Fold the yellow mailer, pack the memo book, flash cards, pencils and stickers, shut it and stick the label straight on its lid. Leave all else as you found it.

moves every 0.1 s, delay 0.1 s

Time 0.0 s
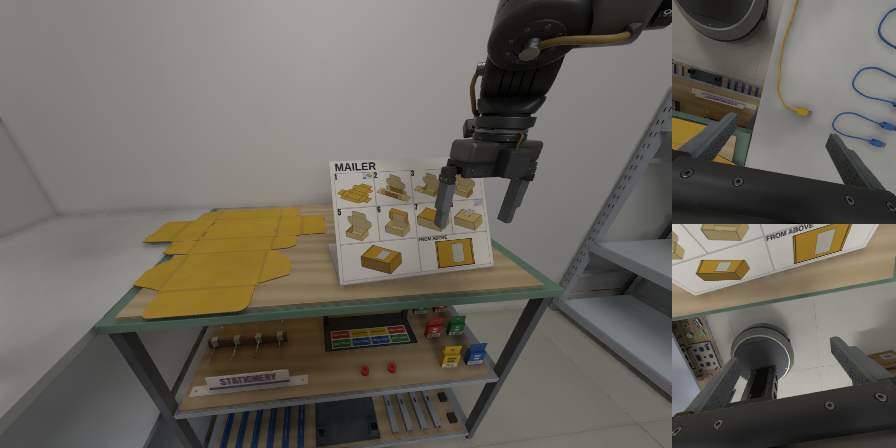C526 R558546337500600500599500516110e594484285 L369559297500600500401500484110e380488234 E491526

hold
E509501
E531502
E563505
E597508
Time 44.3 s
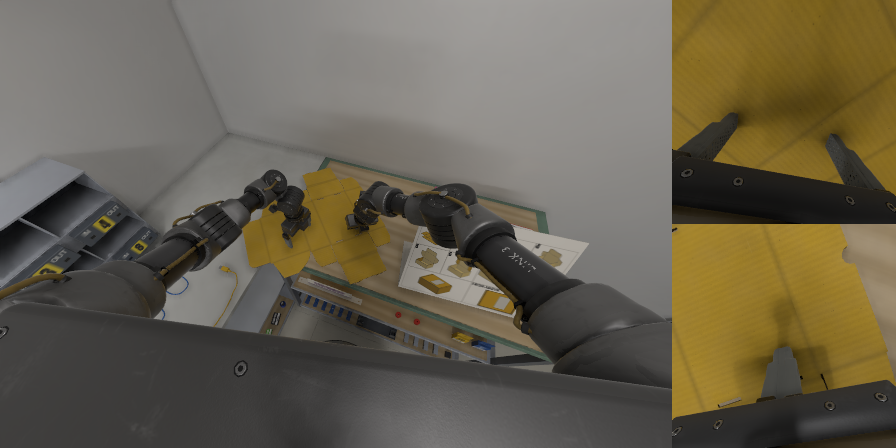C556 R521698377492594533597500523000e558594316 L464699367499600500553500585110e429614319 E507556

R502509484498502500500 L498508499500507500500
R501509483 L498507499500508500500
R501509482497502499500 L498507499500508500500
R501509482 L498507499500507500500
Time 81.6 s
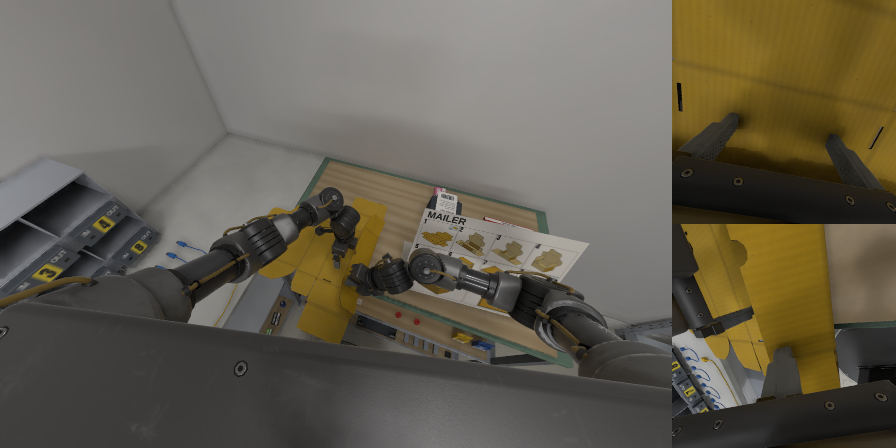C556 R509689315448582521577557469000e607623281 L507699347499600500538500592109e456618313 E507556

hold
R502497499
R507493497501500501500
R513491494
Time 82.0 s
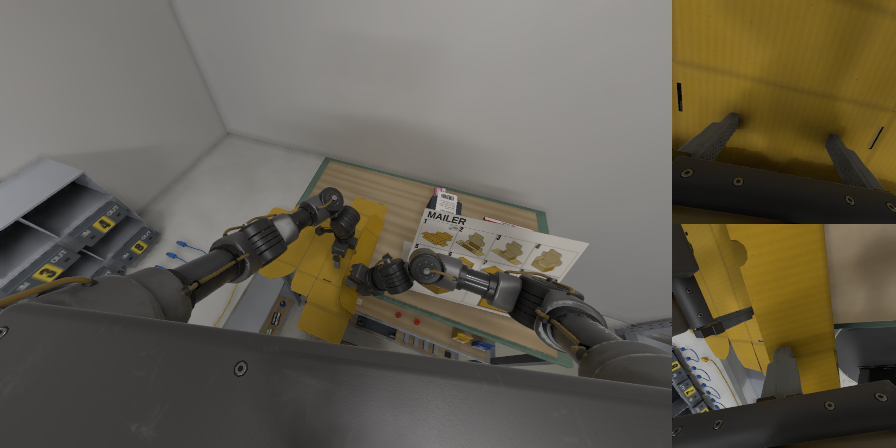C556 R510688314448582521576557469000e608623281 L507699347500600500538500592109e457618313 E507556

R517491493
R520494492
R522496492
R523499491
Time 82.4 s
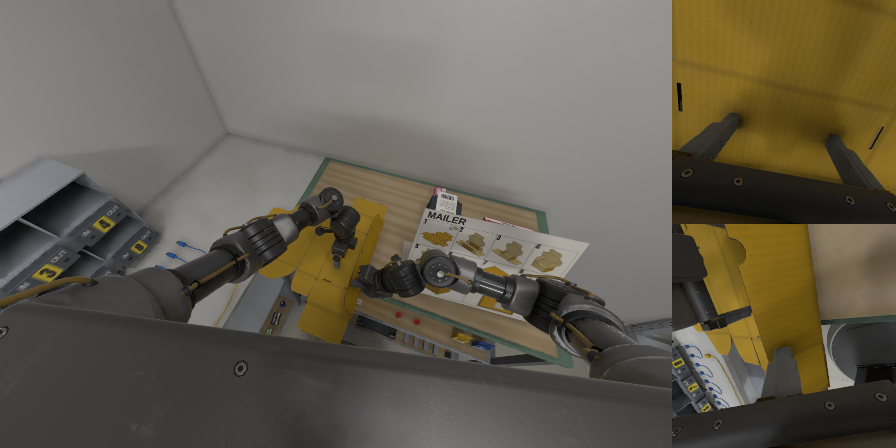C556 R517684312447582522576558470000e616621277 L507699347500600500538500592109e457618313 E507556

R522502491
R521505492
R519505493
R517495494e515490494
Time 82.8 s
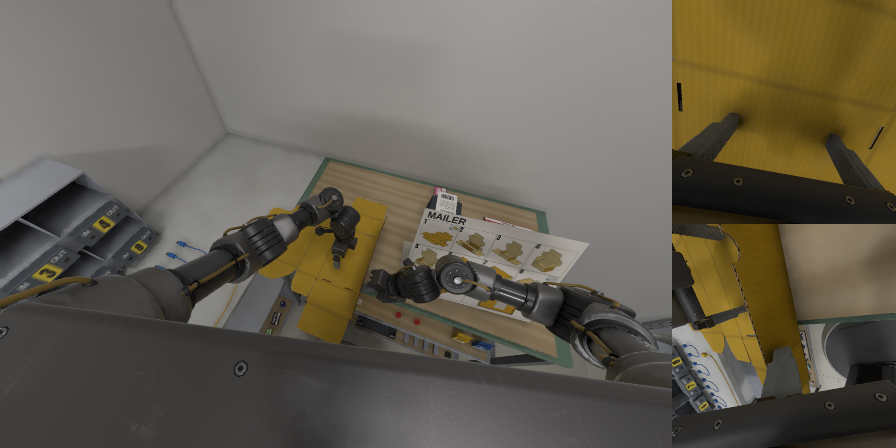C556 R525685308447582522576558470000e623619271 L507699347500600500538500592109e457618313 E507556

R515486495
R509486498
hold
hold
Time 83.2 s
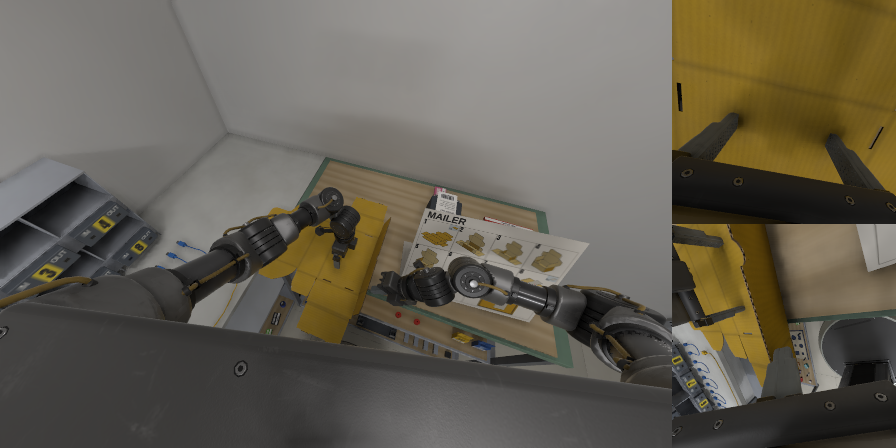C556 R530681306447582522576558470000e627615271 L507699347500600500538500592109e457618313 E507556

hold
L499502497
L500496497
L500490498
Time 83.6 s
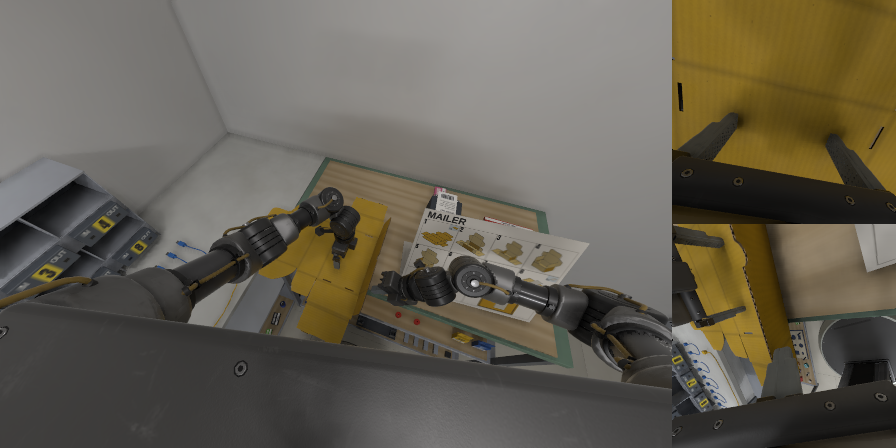C556 R530681306447582522576558470000e627615270 L507699345500600500538500593110e456619312 E507556

L499485499501500499487
L491485497505500498500e480506499
L483488493510500496474e460505503
L477490490512500495500e448503504
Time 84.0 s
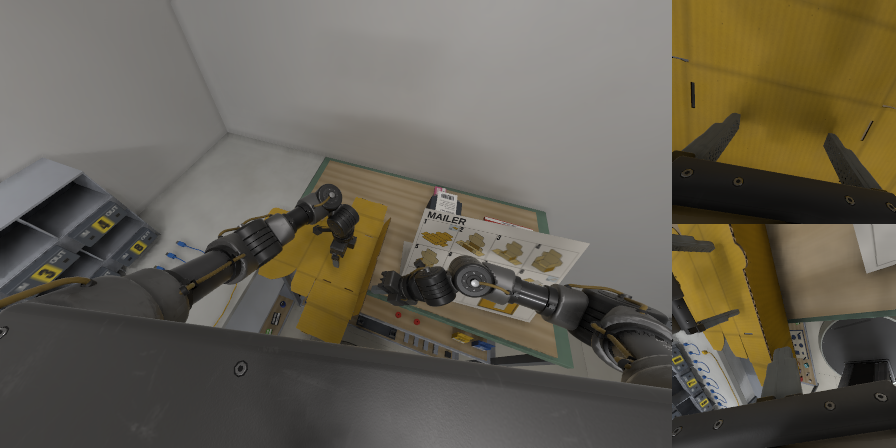C556 R529681306447582522576558470000e626615270 L505693345501600504538496592097e453619312 E507556

R499499500 L476490488511500495480e448502502
R502491499 L477490488511500495500e452503498
R506483498 L477489488512500495487e453501497
R508477498 L477489489512500495500e453498496
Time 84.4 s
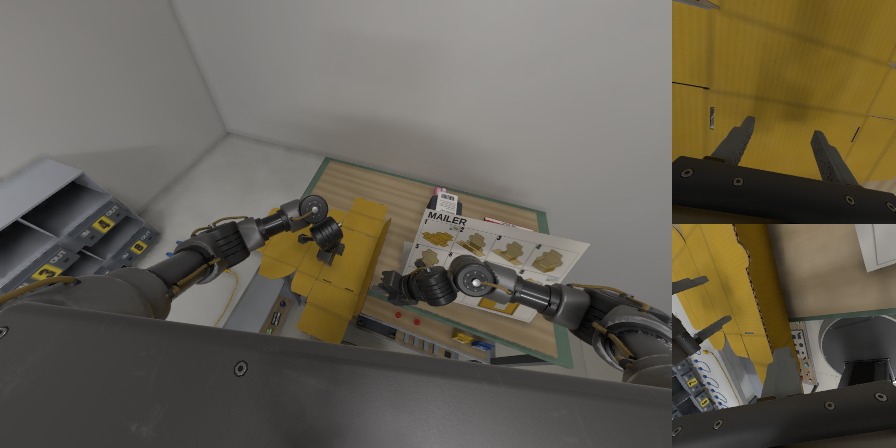C556 R531677306447582522576558470000e628613271 L496689340509597523537475590057e430621312 E507556

R507479498500499499514 L477490488512500495487e454496495
R504486503503494498508 L477490489512500495500
R501495507506489497512 L478491488512500495491
R498499509508487497500 L481494488511500495500
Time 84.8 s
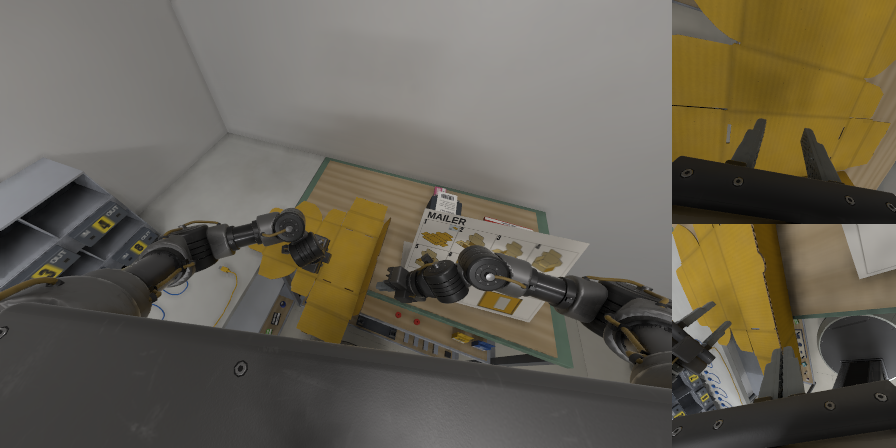C556 R533672307447582521579557477006e630609273 L487685336515591538534459584035e412621309 E507556

R498500508508488497500 L486498488511501495500e457493486
R499500506507490497507 L488500488510501495491
R499500506505492498500 L491500489509501496500e472477507
R499500505504493498500 L491499490507500496500
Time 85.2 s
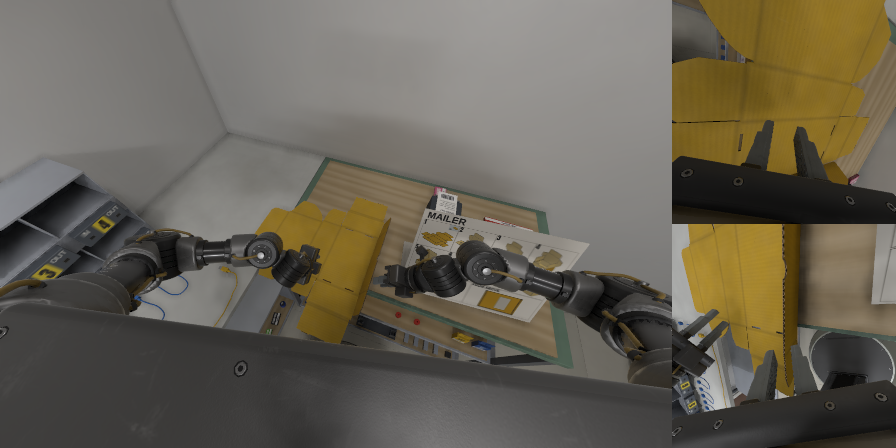C556 R532672309447582522583555494019e629609276 L482685331521584550532446578026e398616306 E507556

R499500505504493498500 L495499491507500496500
R499501504504494498500 L493500492506500497500
R499501504504494499506 L493500492506500497491
R499500504504494499500 L492500492506499497500
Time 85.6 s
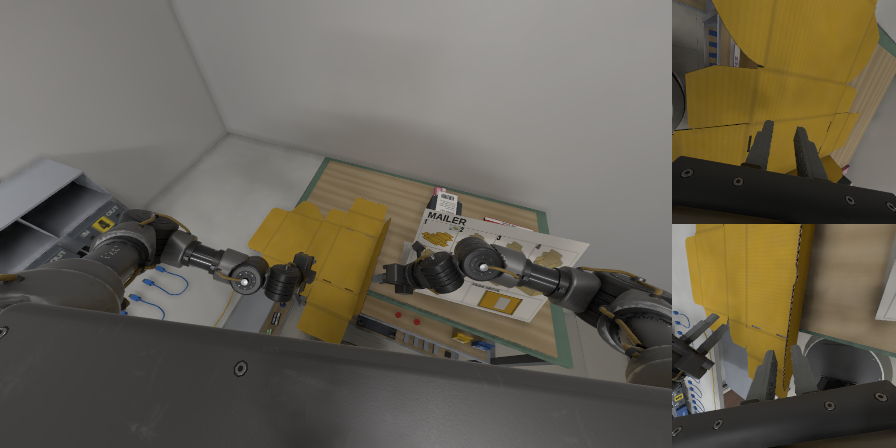C556 R531672311447582521584553504025e628609277 L480684327524579556530439573017e399607314 E507556

R500500504504494498500 L489500494507499497500e537496520
R499500504504494498500 L490500495507500497500e529511504
R499500504504494498506 L490500496507500498492e517524489
R499500505505492498500 L491501490508499496500e491543460
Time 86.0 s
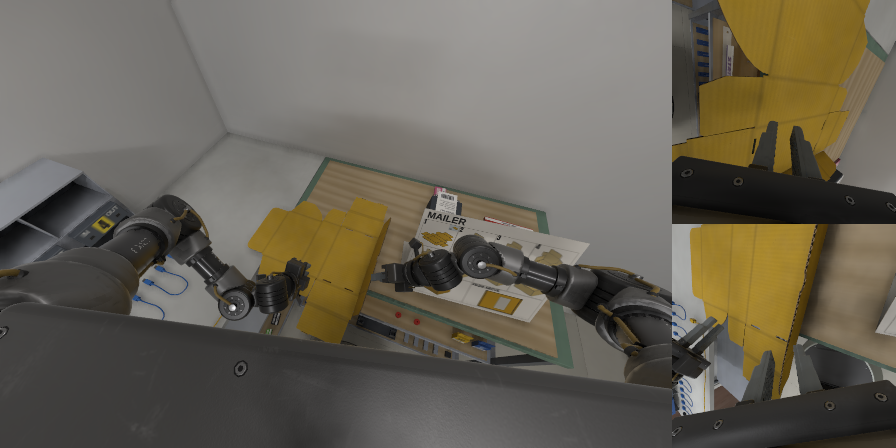C556 R531672312447582521585551514031e627608278 L475684324527573563528432568009e409609317 E507556

R499500506506490497500 L487501487511499495500e465553431
R498500508508488497506 L480501486514498495491e452550416
R497499508509487497500 L477500485516499495500e459536423
R497499509509486496506 L480502484516499494500e472524437
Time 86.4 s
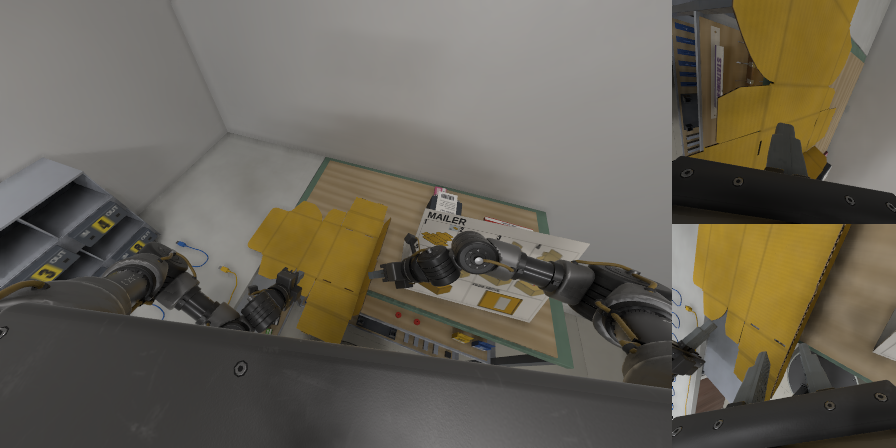C556 R531672315447582521583546532037e627607280 L470684320530561573523421557000e396626292 E507556

R499500511509485496500 L485507484516499494500e483518448
R499501511509485496506 L490511486515499494500e493516455
R499501509509485496500 L491513485515500494500e498515460
R498500509510486496506 L492513485514500494500e501514462
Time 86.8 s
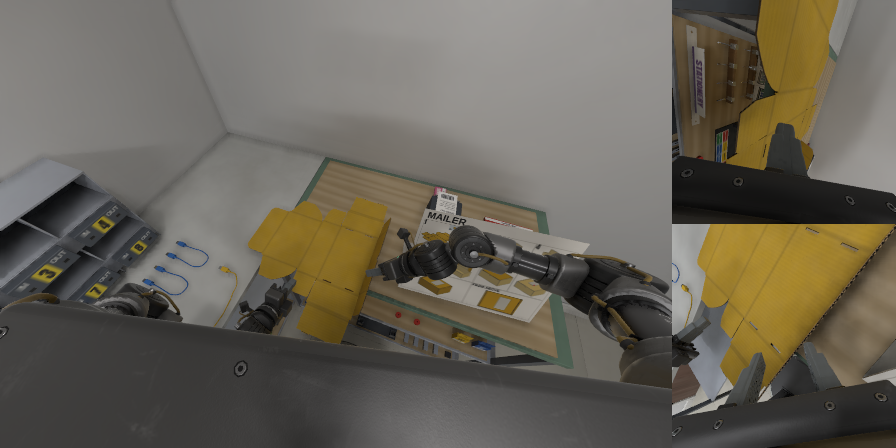C556 R530672319447582521577536553049e625606283 L465688314534542584516409539000e391633273 E507556

R497500509510486496500 L491512485514500494500e504513463
R497500510509485496507 L491512486514500494500e507513462
R498500511509485496500 L492513485514500495500e510514460
R498500511509485496506 L493514487513500495500e513513461
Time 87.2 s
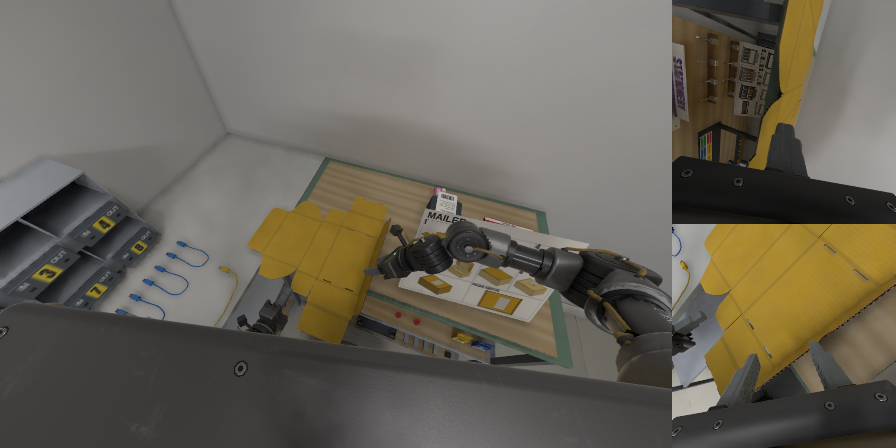C556 R529672323447582521566524571062e623605286 L462692308537523590509403521000e393638259 E507556

R498501510509486496500 L496515492510500496500e517512467
R497500510510486497506 L498516497509500496500e521512472
R497500510510486497500 L501517500508500497500
R498501510509486496506 L501517501508500497500e532513476
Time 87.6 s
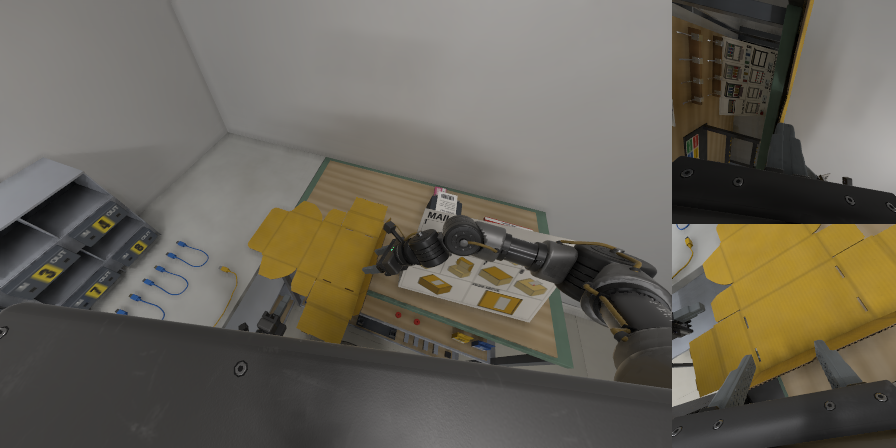C556 R528672327447582522552511585074e622604289 L461698306538509592504400508000e402643248 E507556

R499500511509485496500 L501517502508499497500
R499500509508487496500 L500516500506499497500e540511477
L500510499
hold
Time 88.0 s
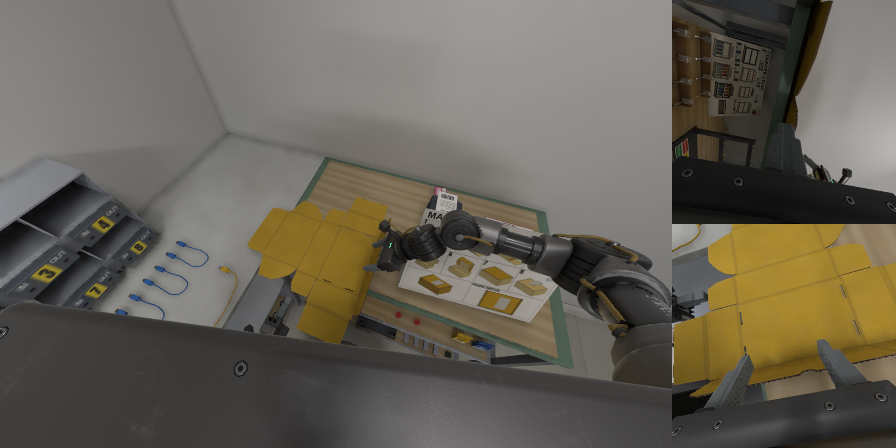C556 R528672330447582521537500593080e620602291 L461704306538499593500400499000e415647240 E507556

R500500500500500500500
hold
hold
R496507502
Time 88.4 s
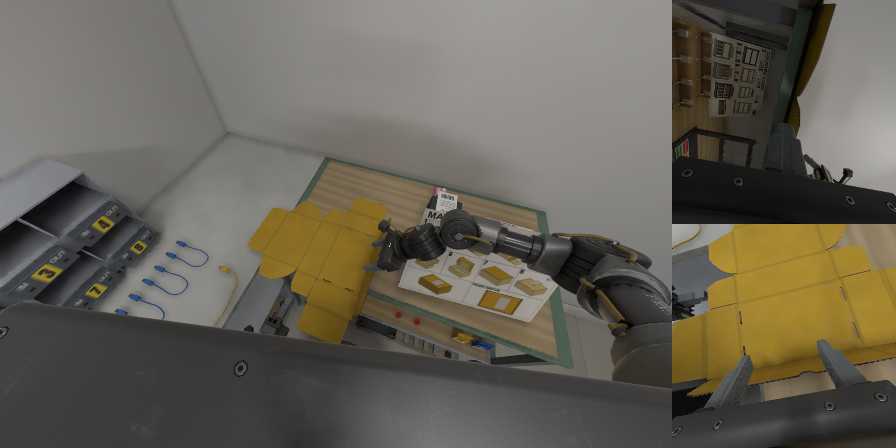C556 R528672330447582521537500593080e620602291 L461704306537500593500400500000e416647239 E507556

R490516504
R486523505
R486524505
R487523504
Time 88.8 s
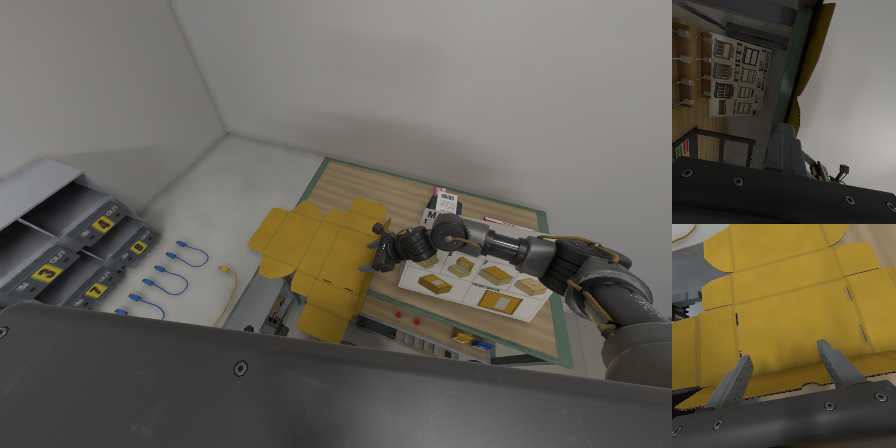C556 R523680332447582521537500593080e615607292 L461704306537500593500400500000e416647239 E507556

R488522504e484510503
R488522505
R486521505
R486522505
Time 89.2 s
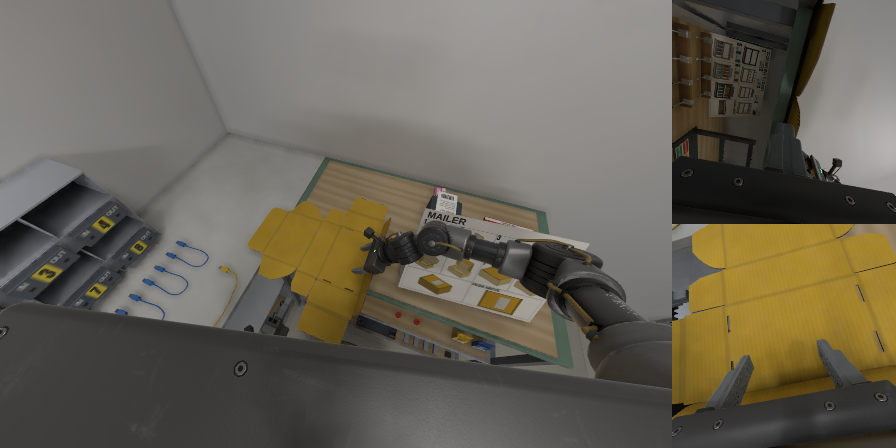C556 R518689334447582521537500593080e608611293 L461704307537500593500400500000e416647240 E507556

R486520506500500500500
R491515505
hold
R500501500
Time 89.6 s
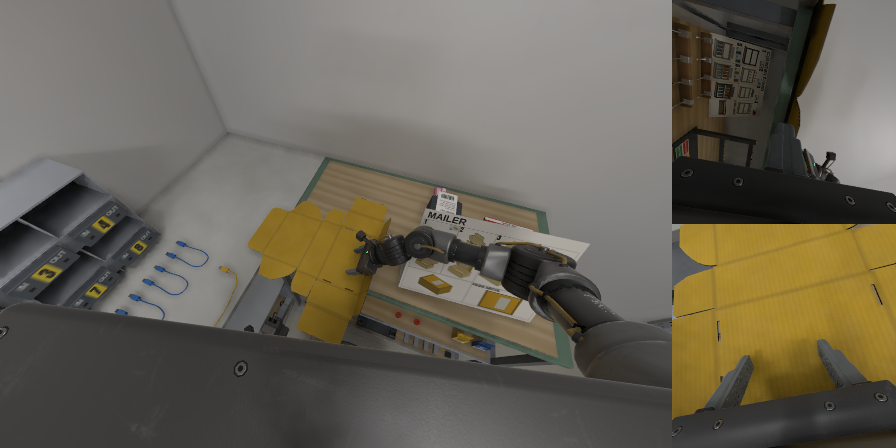C556 R515695336447582521537500593080e603614294 L461704306537500593500400500000e416647239 E507556

hold
hold
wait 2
R500499500
hold
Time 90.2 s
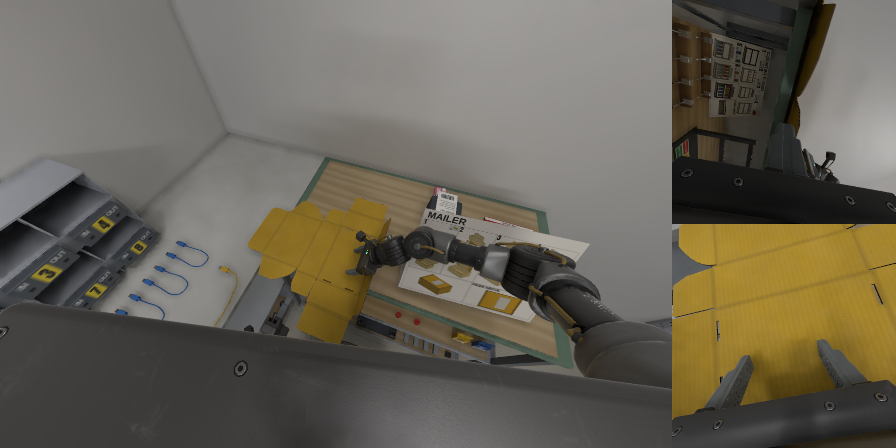C556 R514695336447582521537500593080e603614293 L461704306537500593500400500000e416647239 E507556

hold
hold
R499500500
R498502500
R496503500
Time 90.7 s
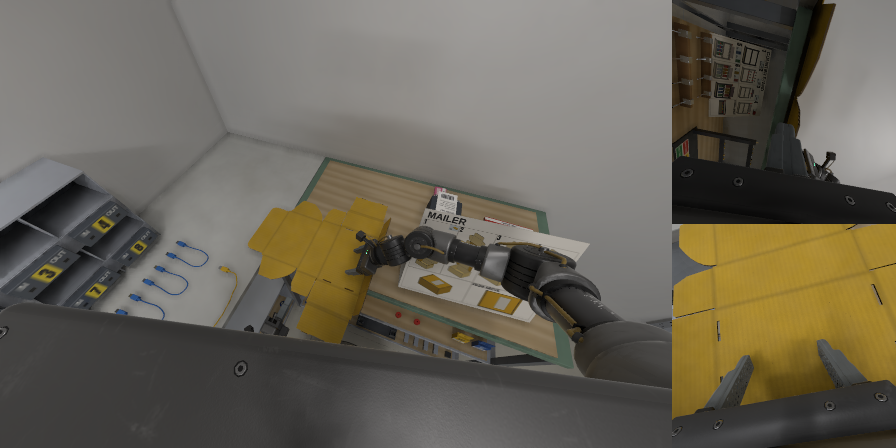C556 R514694336447582521537500593080e603614294 L461704306537500593500400500000e416647239 E507556

R495504501
R494504501
R495504501
R496505501
